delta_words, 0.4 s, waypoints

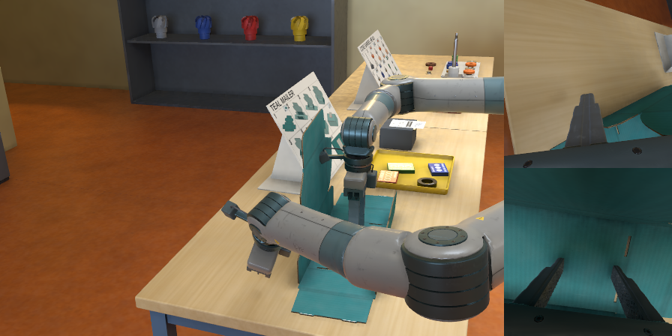R 228 716 1303, 0 100 0, 31 0 95, 80. L -2 651 1062, -6 74 67, 37 -61 70, 0. Base. Camera 1511, -2 38 92, 100 5 0

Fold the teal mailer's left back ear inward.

R down 7 tipaway 0 open 1 L right 17 down 17 away 9 cw 6 tipright 17 B500500500
